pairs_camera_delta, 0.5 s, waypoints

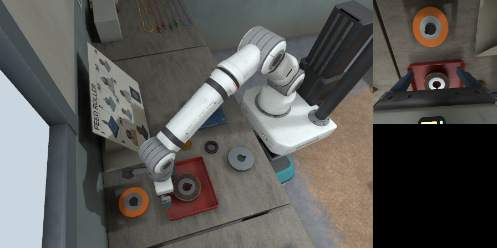R -72 201 737, -1 57 82, -26 -80 55, 110. Base. Camera 806, 1 -57 -82

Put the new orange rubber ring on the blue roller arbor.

position x=-102 y=+42 z=+6 rotation rx=-0.1 ry=-0.1 rz=+0.1
